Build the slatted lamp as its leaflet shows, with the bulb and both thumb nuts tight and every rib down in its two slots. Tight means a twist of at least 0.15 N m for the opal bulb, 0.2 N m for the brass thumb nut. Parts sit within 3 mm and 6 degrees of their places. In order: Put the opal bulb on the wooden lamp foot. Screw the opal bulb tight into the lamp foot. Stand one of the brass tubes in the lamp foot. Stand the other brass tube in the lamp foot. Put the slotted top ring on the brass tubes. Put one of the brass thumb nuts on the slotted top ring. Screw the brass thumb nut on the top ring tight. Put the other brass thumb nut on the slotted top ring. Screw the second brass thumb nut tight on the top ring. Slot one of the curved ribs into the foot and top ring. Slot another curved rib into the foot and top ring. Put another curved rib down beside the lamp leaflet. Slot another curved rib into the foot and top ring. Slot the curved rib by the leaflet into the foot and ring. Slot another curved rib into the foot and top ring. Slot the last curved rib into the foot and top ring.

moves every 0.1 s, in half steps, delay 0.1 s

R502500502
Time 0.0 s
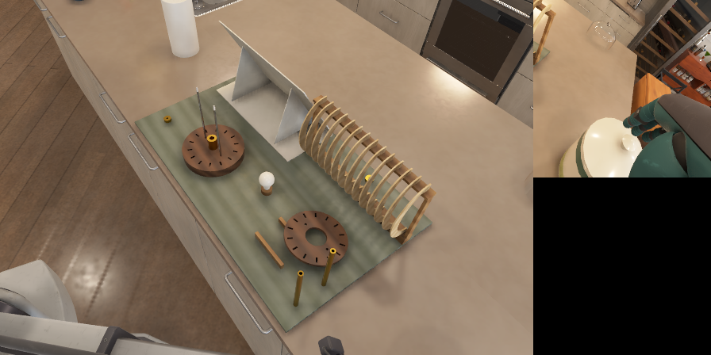C553 R545661276500600500592500538093t515490622i521603619m504605623r487605619l472601598e499622268

B504502504
B515507512
R504502504 B528513524
B540519534
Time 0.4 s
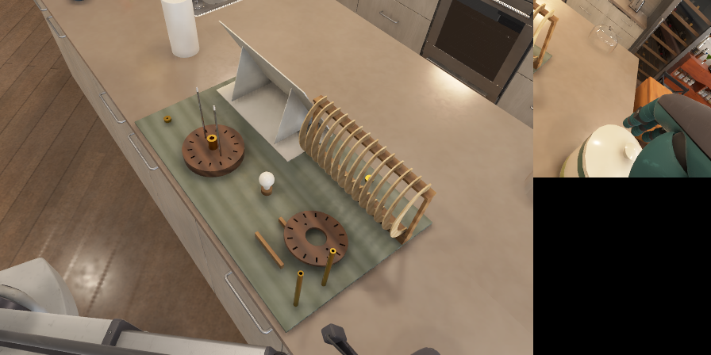C553 R550661287500600501591500542093t515490622i521603619m504605623r487605619l472601598e505622278

B548524542
B552526545
B550525543
B544522538
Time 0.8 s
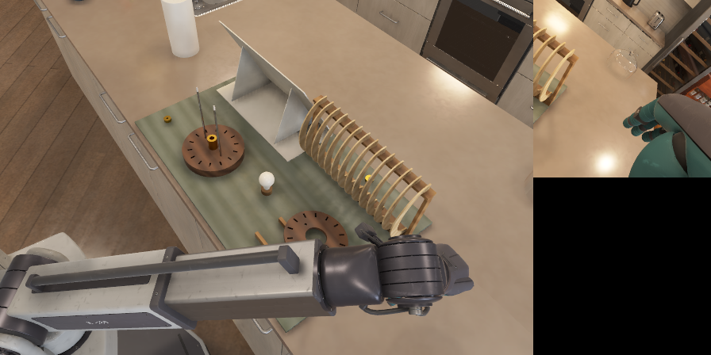C553 R565662329500600500585500552093t515490622i521603619m504605623r487605619l472601598e520622313

B534516530
B521509518
hold
hold
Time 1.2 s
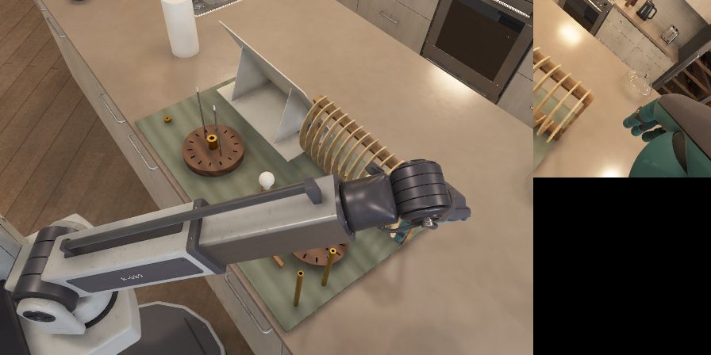C553 R569661348500600500582500557093t515490622i521603619m504605623r487605619l472601598e526622330

hold
hold
hold
R498498532504506506500
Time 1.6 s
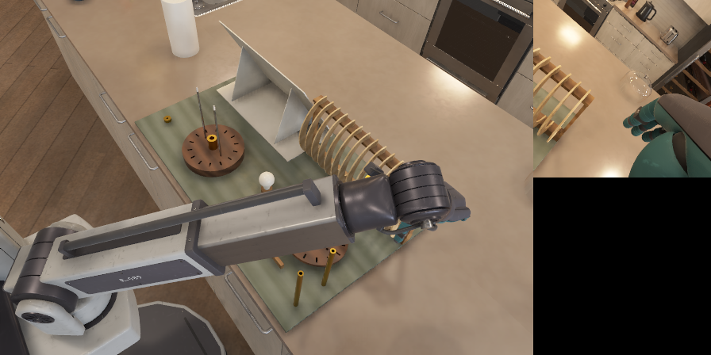C553 R569661348500600500582500557093t515490622i521603619m504605623r487605619l472601598e526622330

R494496560508510514500
R492494576510512516500
R492494574510512516500
R492494574510514516500
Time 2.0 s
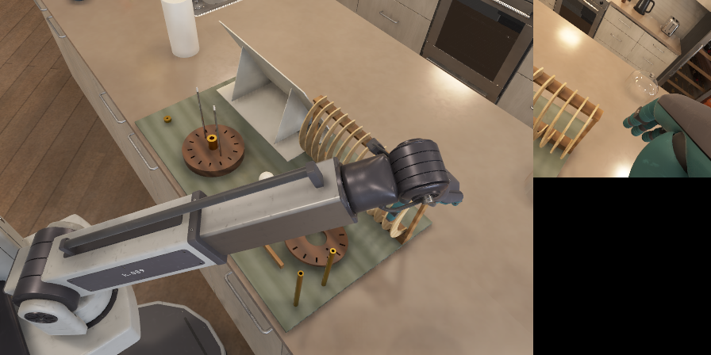C553 R567660362490599507586505551093t515490622i521603619m504605623r487605619l472601598e528620340

R492494574510514516500
R490494572510514516500
R488492572510514516500
R486492572510514516500
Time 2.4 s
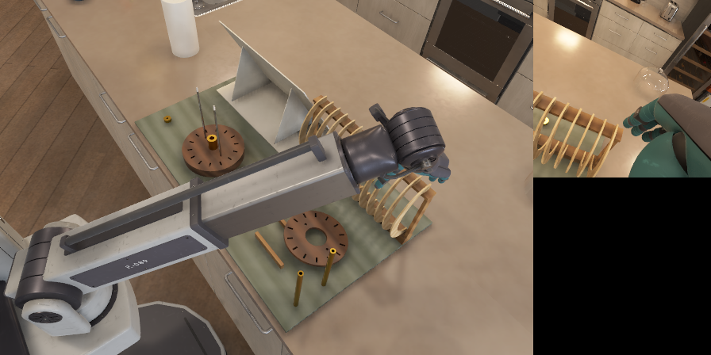C553 R565659377480597516590512542093t515490622i521603619m504605623r487605619l472602598e529619352

R484492568508514516500
R484492568508514516500
R484494564506514514500
R490496542504510510500
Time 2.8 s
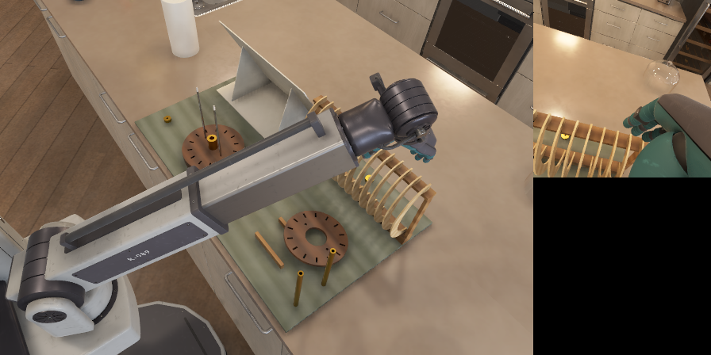C553 R561657392471593523592520533093t515490622i521603619m504605623r487605619l472602598e529617363

hold
R502500502
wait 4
R502500502
hold
hold
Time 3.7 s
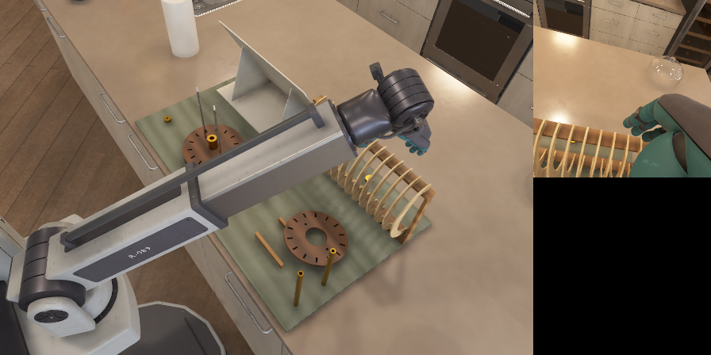C553 R561657394470592524592522532093t515490622i521603619m504605623r487605619l472602598e529617365

hold
R490496530502506508500
R480494560504514514500
R476492578506518518500
R478492576506518518500
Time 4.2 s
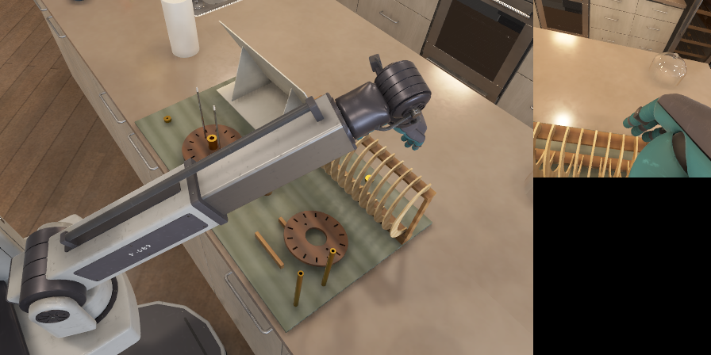C553 R558656402466590528593527526093t515490622i521603619m504605623r487605619l472602598e528616373

R478492574504518518500
R474490574504518518500
R470490574504518518500
R470490572502518516500
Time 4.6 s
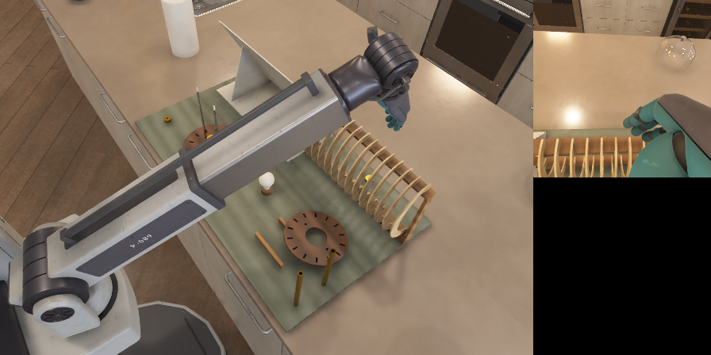C553 R551653420458583537591540514093t515490622i521603619m504605623r487605619l472602598e526614386

R470492568502518516500
R468492566502518516500
R466492566500518516500
R466490566500520516500
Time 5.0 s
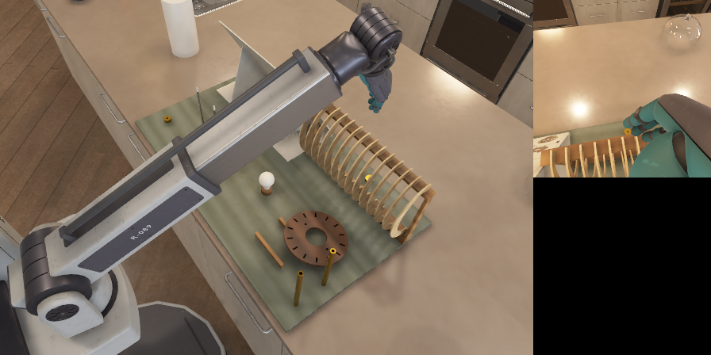C553 R545652433455578543587549503093t515490622i521603619m504605623r487605619l472602598e523612399

R466492566500520516500
R464494568500520516500
R462494566498518514500
R462492564498520514500
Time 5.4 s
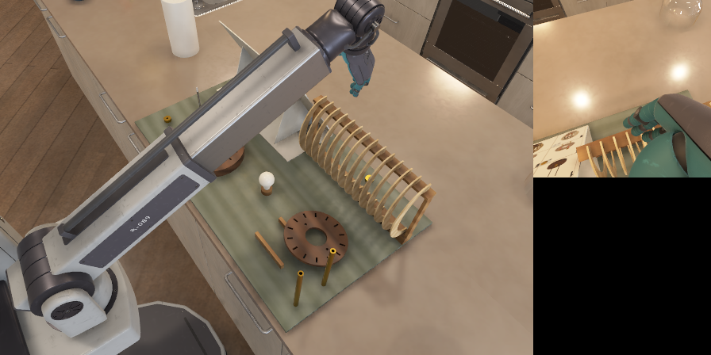C553 R537650447453573549581558491093t515490622i521603619m504605623r487605619l472602598e518610412

R462490564498520514500
R462490558498518514500
R478494536500512508500
R494496512
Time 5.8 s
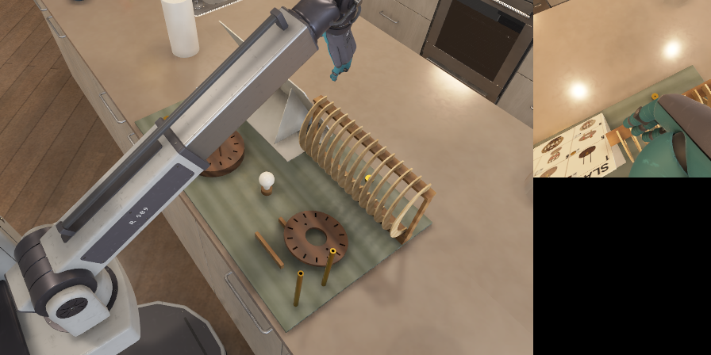C553 R529648460453570554573565479093t515490622i521603619m504605623r487605619l472602598e513608423

R502498498500500500500
hold
R498500502500500502500
R482498522498506506500
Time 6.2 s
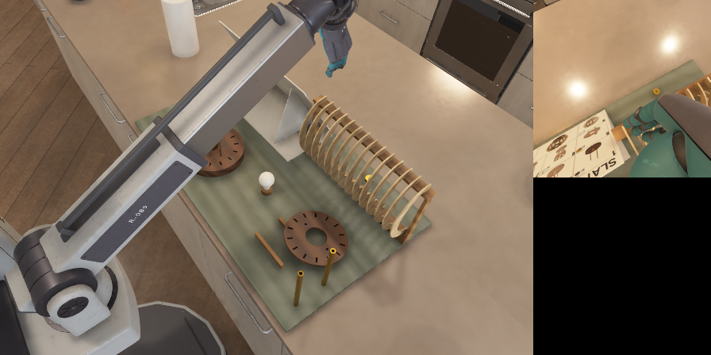C553 R529648461454570555573565479093t515490622i521603619m504605623r487605619l472602598e513608423

R464494542496514510500
R458494550496518510500
R458494552496518510500
R458492552496518510500
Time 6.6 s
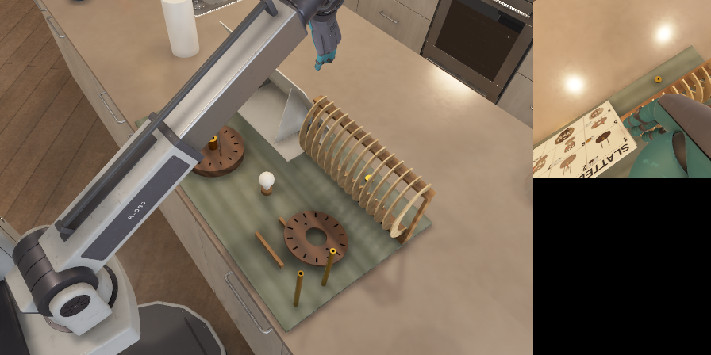C553 R521647471455568558565569469093t515490622i521603619m504605623r487605619l472602598e507606433

R456492552496520510500
R454494550496520510500
R452496548494520510500
R452496544494520510500
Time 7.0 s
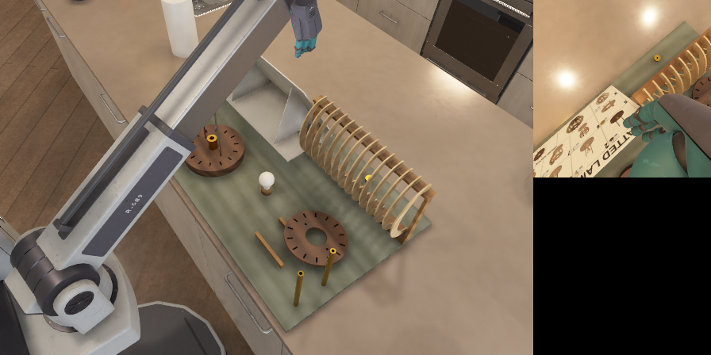C553 R512646481459567562556572459093t515490622i521603619m504605623r487605619l472602598e499604444

R454494542494520510500
R452494542494520508500
R454492540494518508500
R472494524
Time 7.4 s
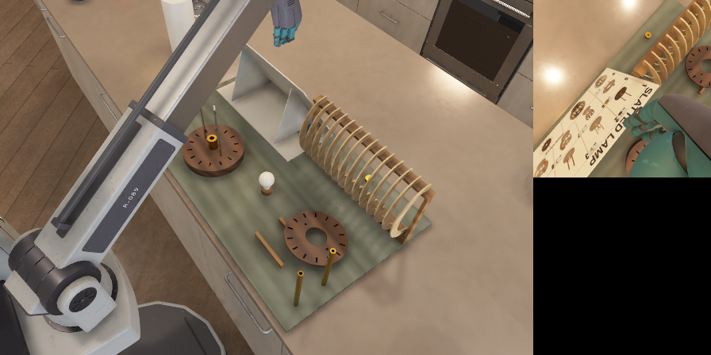C553 R502645490464568564544573448093t515490622i521603619m504605623r487605619l472602598e490602455

R492498506500504502500
hold
hold
hold
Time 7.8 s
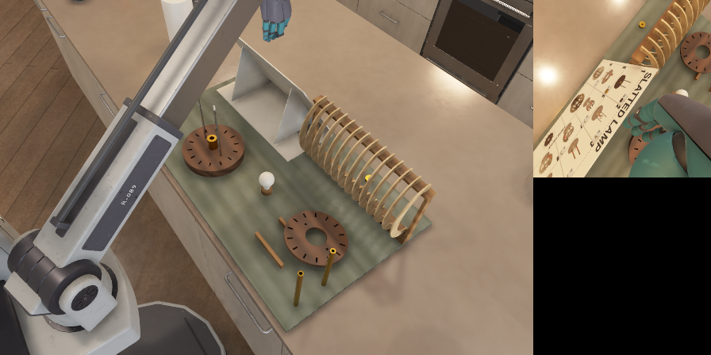C553 R499644493465568565541573446093t515490622i521603619m504605623r487605619l472602598e489602456

hold
hold
hold
R504498496
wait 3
Rm500499500
Ri498500500m500488501r500493502l500499501
Ri496500500m500458493r500469502l501484506
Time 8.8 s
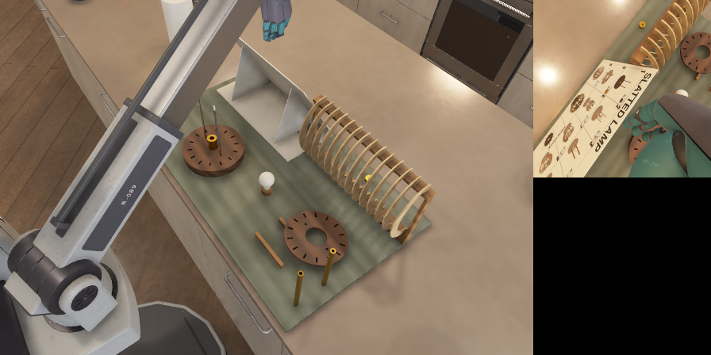C553 R500644492465568565541573446093t515490622i521603619m504604623r487605619l472602598e489602455

Ri495500500m501445481r502439484l505455503
Rm502449469r503437461l508439485
Rr501458458l508451470
Ri499500500r501485473l505474473
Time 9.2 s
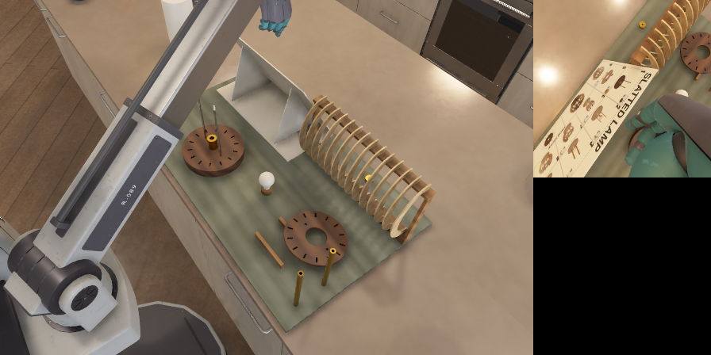C553 R500644492465568565541573446069t515490622i516603619m505545601r489539598l478548597e489602455

Rm501495492r501498491l503491483
Rm501497493r501499497l502497492
Rr501499498 B496500500
Rm500499497l502500498 B485500500
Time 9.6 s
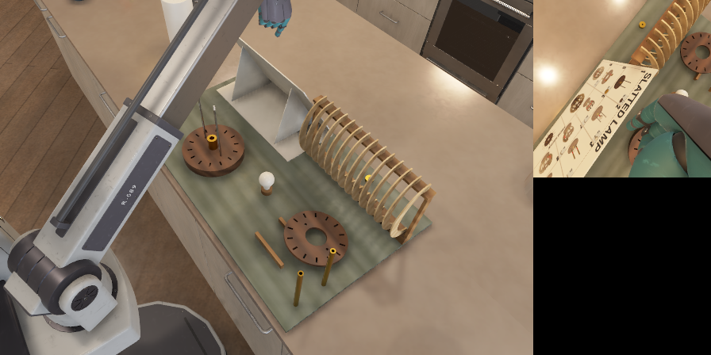C553 R500644492465568565541573446065t515490622i516603619m506537588r491532580l480532573e489602455

Rl501500498 B469500501
Rr500500499l501500499 B455500501
R492494492 B447500500
R498498496500500500500 B446500500
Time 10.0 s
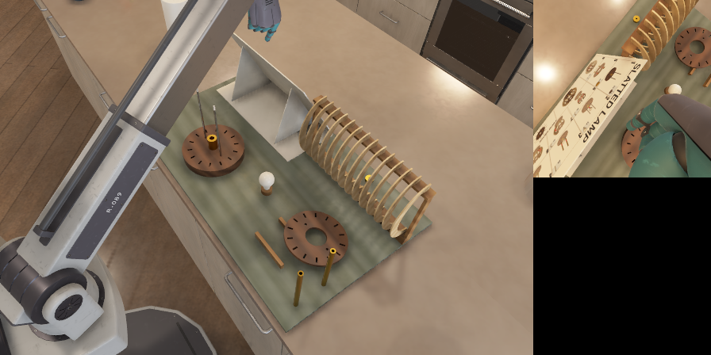C553 R485644482465568565541573446065t515490622i516603619m506536587r492531578l481532571e475602445

B449500500
B459500500
B474500500
hold
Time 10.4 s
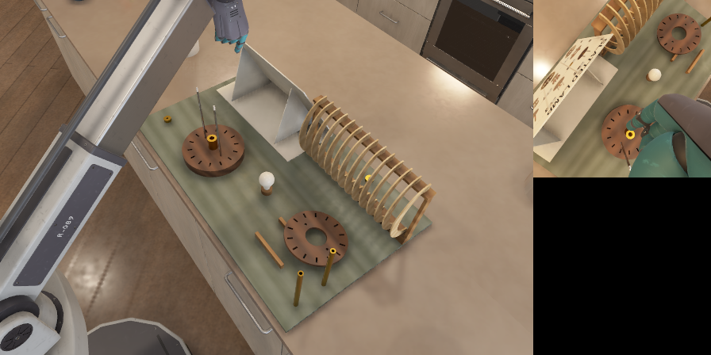C553 R471644473465568565542573446065t515490622i516603619m506536587r492531578l482532571e461602436

hold
hold
hold
hold
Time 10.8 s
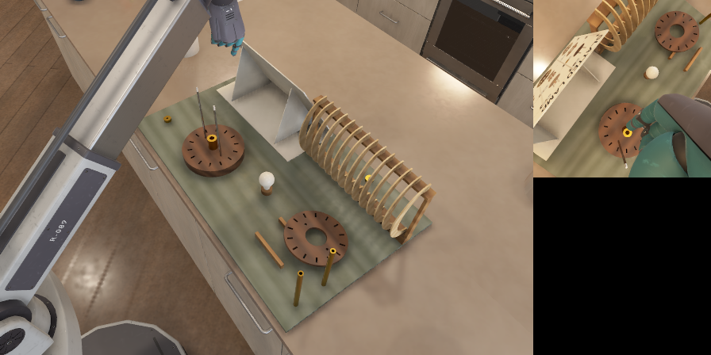C553 R471644473465568565541573446065t515490622i516603619m506536587r492531578l482532571e461602436

hold
hold
hold
hold
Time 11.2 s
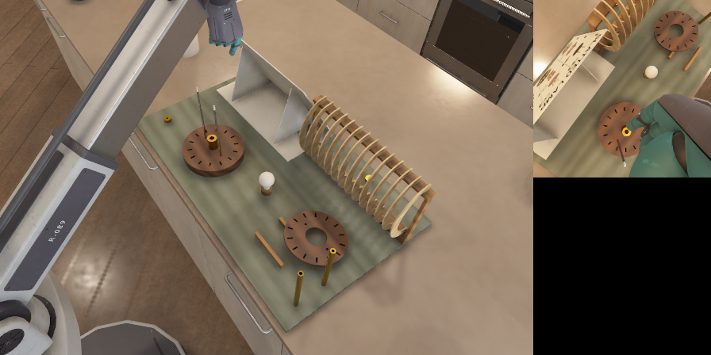C553 R471644473465568565541573446065t515490622i516603619m506536587r492531578l482532571e461602436

hold
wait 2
R504504496502496494500
R506508492504490488500t500501500
R508512488504484482500
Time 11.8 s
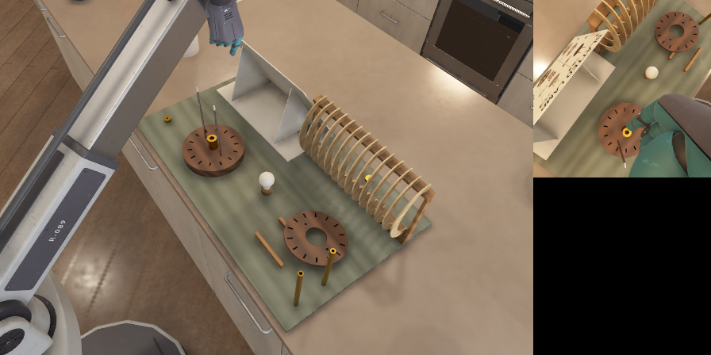C553 R471645473465568565544572447065t515490622i516603619m506536587r492531578l482532571e460603435

R510514486504482478500
R510514484504480476500i500499500
R510512484502480474500t500501500
R510512484500480474500t500505501i500496501r500500499l501500499
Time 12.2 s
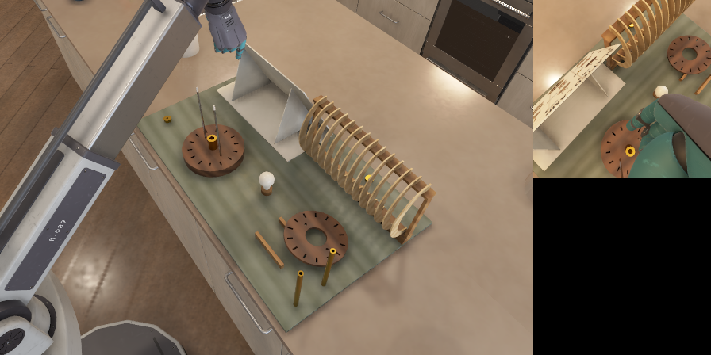C553 R473648470468572562562565457063t515491622i516603619m506536587r492531578l482532571e455607430

R508514484500480474500t500501500i500500501l501500500
R508514482500482474500t500503501i500498501
R510514480498482474500t500508501i500493502m500499497r500499497l501500498
R512514480498482474500t500500499i500499500m499500500r499500500l500500501
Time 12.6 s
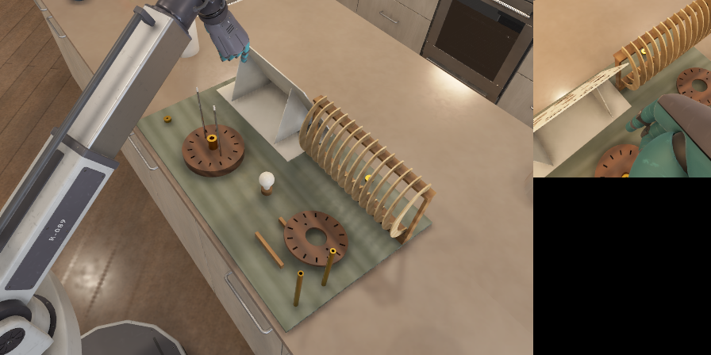C553 R474651466474578557579551466059t515494623i516601619m506536587r492531578l482532570e450611426

R514512480496482474500t500504500i500497501m500500499r500500499l501500500
R514514480494482474500t500496499i500504499m500501502r500500501l500500501
R512514478494482474500i500503499
R512514478494484474500i500502499m500500501
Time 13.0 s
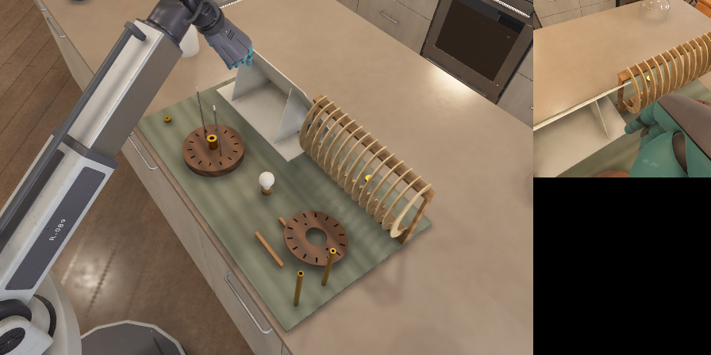C553 R477654462481584551591534477056t515496622i516599620m506536586r492531578l482532570e446616421

R512512476494484474500t500499500i500499500
R512512476492484474500t500506501i500494502m500499499r500500499l501500500
R514512476490484474500t500501500i500502500m501500500r499500500l501500501
R514512478490484474500i500501500m500501500
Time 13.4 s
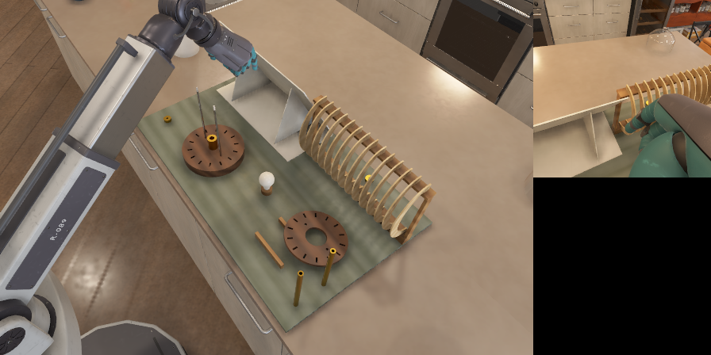C553 R479657457492589544598515487055t515497623i516597620m506536587r492531578l482532570e442621417

R512512480490486476500t500503500i500498501m500500499l500501500
R512512478488486476500t500509500i500491502m500499497r500499496l501500498
R512512476488486474500t500500499i500499500m500500501r501500500l501501500
R510512476488486474500t500497499m500500501l501500501
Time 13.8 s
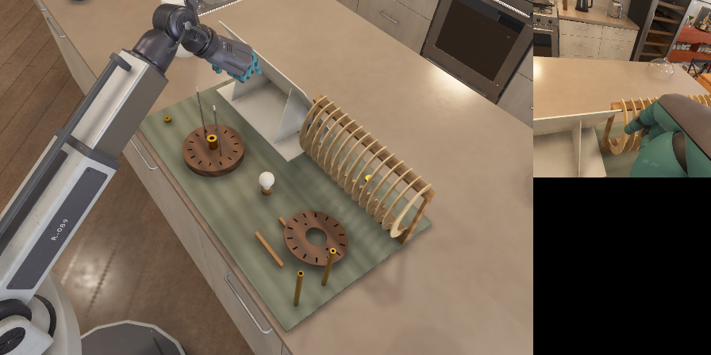C553 R482660452506593535600494499047t515502622i516593621m506536585r491531577l482532569e439627413

R510512476488486474500i500504499r500501501
R510512476486486474500t500498500i500501500
R510514476484488474500t500501500i500504499
R508514476484488476500t500501500i500501500
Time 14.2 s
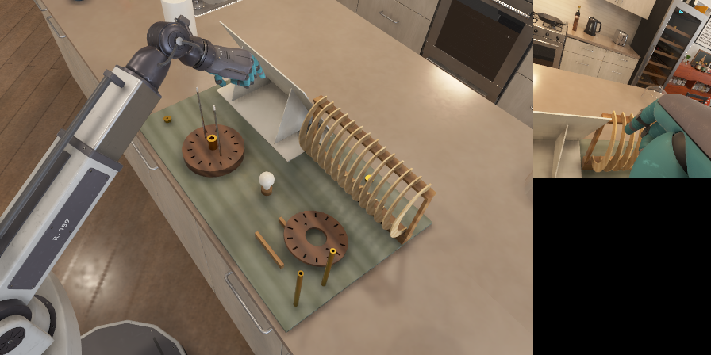C553 R484662447518594528597478509054t515497622i516597620m506536586r491532578l482532571e435633408

R508512476484488476500
R508514474484488474500t500507501i500493502m500500499r500499499l500500499
R508516476484488474500t500501500i500499500m500500501l500501500
R508518478484488476500i500498500
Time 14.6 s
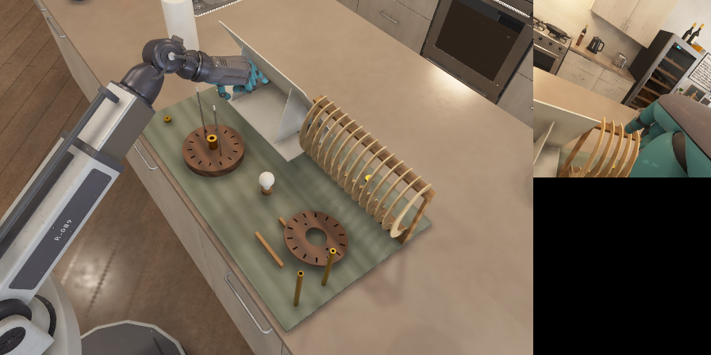C553 R485665442534592519590463521050t515501622i516596621m506536586r491531578l482532570e431640404

R508518478484490476500t500498500i500499500m500500501l501500501
R506524476484490476500
R504526478484490478500
R504518486490494486500
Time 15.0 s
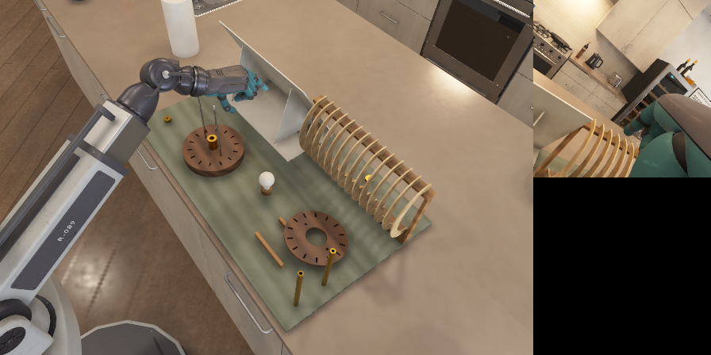C553 R487669437550586510579450535050t515500622i516594621m506536587r491531578l482532570e428648399

R504506494496498494500
hold
hold
hold
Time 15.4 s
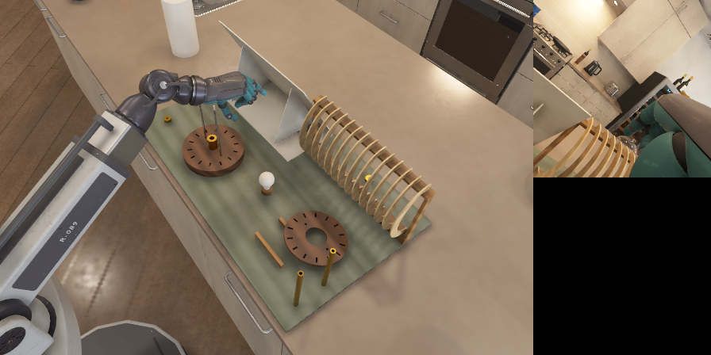C553 R487670436552585509578449537050t515500622i516594621m506536587r491531578l482532570e427649398

hold
hold
R504502498
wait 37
R506528492496498494500
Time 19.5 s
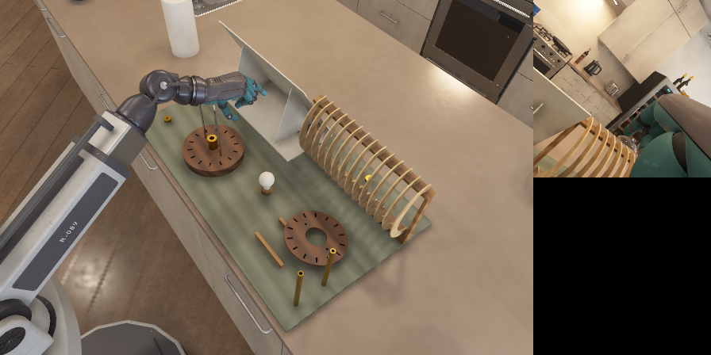C553 R487670436552585509577448537050t515500622i516594621m506536587r491531578l482532570e427650398

R510556486492498486500t500501500i500504499
R514572482492500488500i500501500
R516574482498502496500t500502500i500501500
R518576480504504502500i499500500
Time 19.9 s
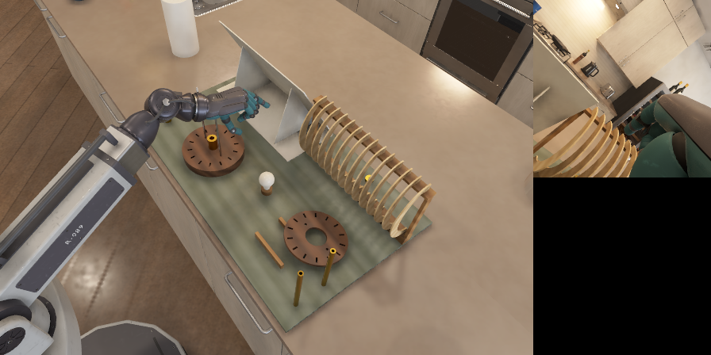C553 R489683433558582506574445539050t515501622i516596621m506536587r491531578l482532570e427662396

R520578478506508504500t500502500i500497501
R518576478508510508500i500496501
R516576476510510510500t499502500i500496501
R514574476514512512500t500504500i500496501m500500499
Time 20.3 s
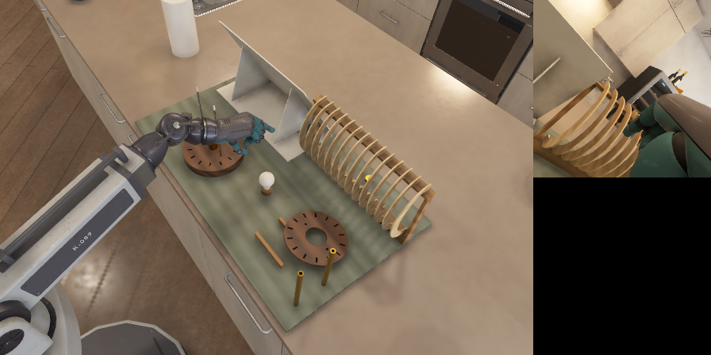C553 R493700428554584507578446531047t515502622i515593622m506536587r491531578l482532570e429675393

R512570478514514512500t500514500i500487502m500499497r500499497l501500498
R510554482512512510500t500501500i500498501m500500499r500501500l500501500
R510538488508508508500t500505500i500494501r500500499
R506520494504504506500t500494499i500505499m500501502r500501501
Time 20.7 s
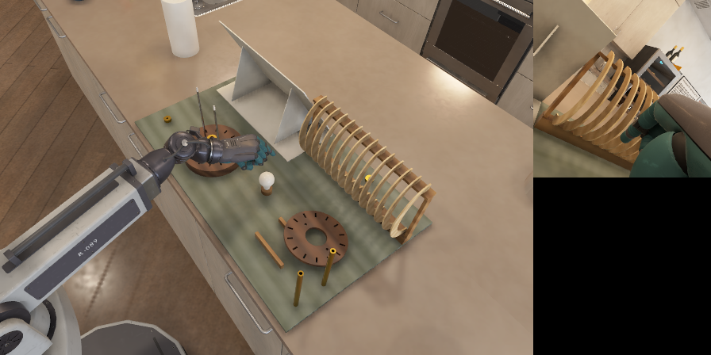C553 R494712424549586511584449520037t515509622i515586623m506536586r492531578l482532570e431683391

R504506498
Rt500496500m500500501
hold
hold
R502510500i500501500
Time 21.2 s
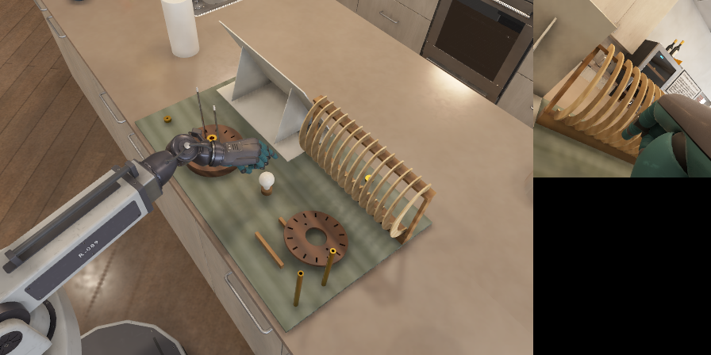C553 R494712424548587511585450519043t515505622i515589622m506536587r492532578l482533570e432683391

R504520500
R506530500
R508536500
R508540500
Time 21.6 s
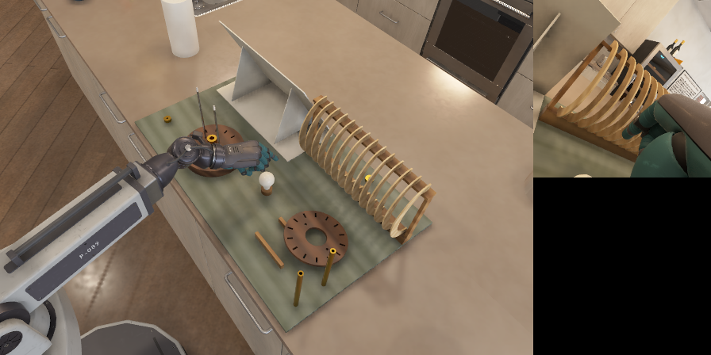C553 R495718424548587511585450519043t515505622i515590622m506536587r492532578l482533570e432688391

R508540502500498500500
R508540502
R506538502
R506530500
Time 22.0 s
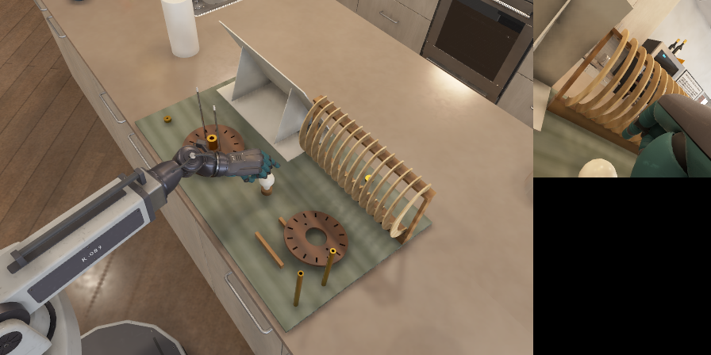C553 R496725425549587511584450520043t515505622i515590622m506536587r492532578l482533570e433694391

R504522500
R504512500
hold
R502500500
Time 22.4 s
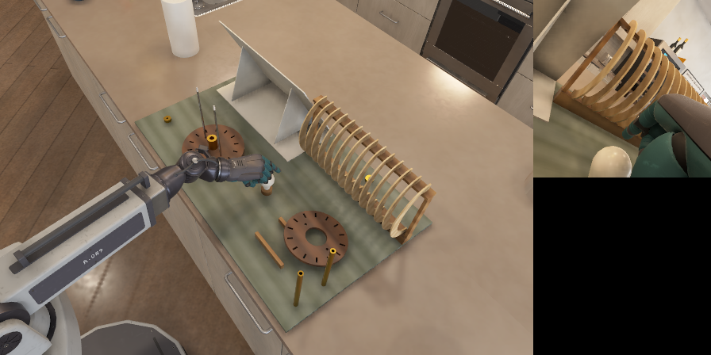C553 R497729425549587511584450520043t515505622i515590622m506536587r492532578l482533570e434697391

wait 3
R502502496
R502506494500502498500
hold
hold
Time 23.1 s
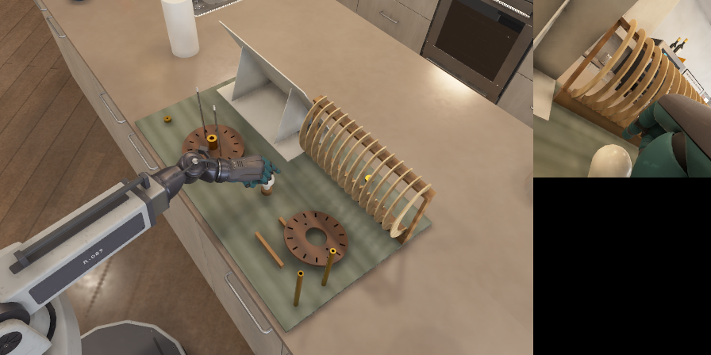C553 R497730424549586511584449519043t515505622i515590622m506536587r492532578l482533570e433698391

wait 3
Rt500503500i500497501
Rt500504500i500495501
hold
Ri500496501
Ri500494500
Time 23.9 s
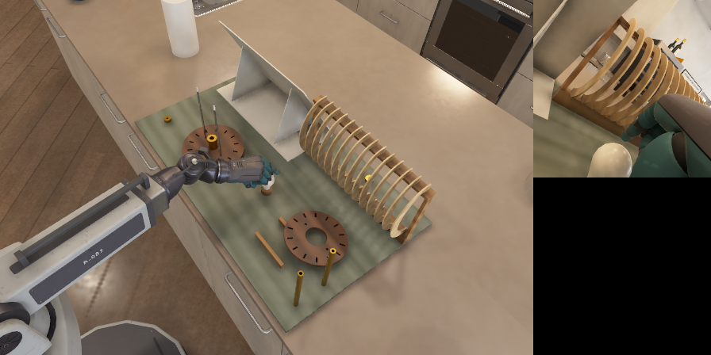C553 R497730424549586511584449519036t515509622i516585623m506536587r492532578l482533570e433698391

Rt500501500
Rt500502500i500496500
Rt500503500i500495500
Rt500504500i500494500
Rt499504500i499495500
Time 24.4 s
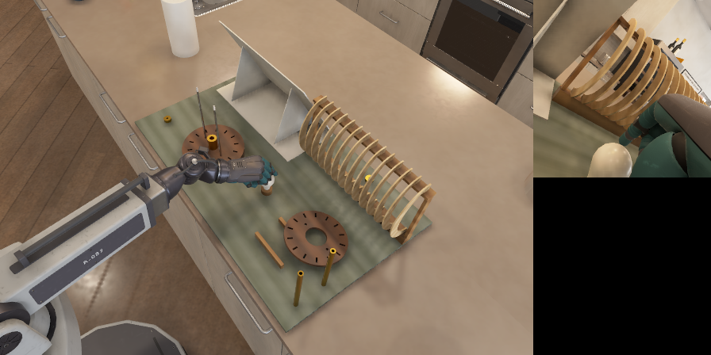C553 R497730424549586511584449519030t515511622i516578623m506536587r492532578l482533570e433698391

Rt500504500i499495500
Rt500504500
Rt500504500i500495500
Rt500503500i500494500
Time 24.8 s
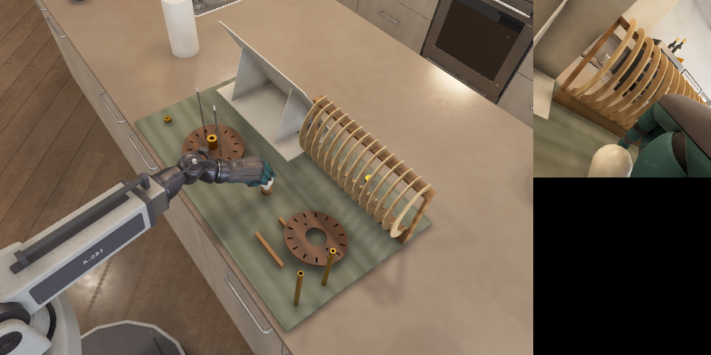C553 R497730424549586511584449519022t515517622i515572623m506536587r492532578l482533570e433698391

Rt500504500i500494500
Rt500502499i500496499
Rt500508498i501492499m500499497r500499497l501499498
Rt501512497i502488498m500498496r500499496l502499496
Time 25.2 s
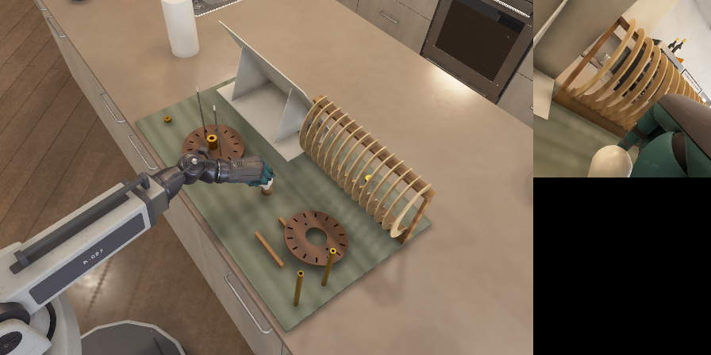C553 R497730424549586511584449519021t515517622i515570623m506536587r492532578l482533570e433698391

Rt501513498i502487498m500498496r500499496
Rt501514497i502485497m500498496r500499496l502499496
Rm500498496r500499496l501499496
Rm500498496r500499496
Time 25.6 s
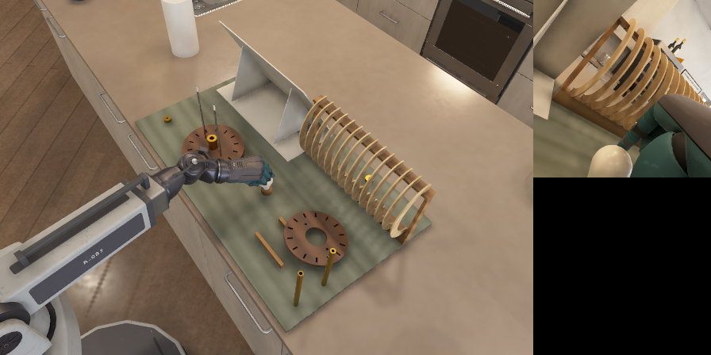C553 R497730424549586511584449519018t515518622i515569623m506534581r492530573l483531564e433698391

Ri502486498m500499496r500499496l501499496
R500498500m500499496r500499496l501500496
R500492498m500499496r500499496
R502486498m500499496r500499496l500500497
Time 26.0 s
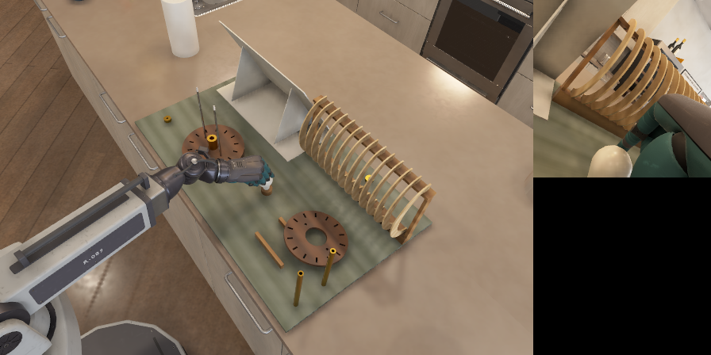C553 R496729424550586511584449519018t515517622i515568623m507532577r492529569l484531560e433697391

R502482498m500499496r500500496l500500498
R500478498
R500474498i502488498m500500497r500500497
R496468500
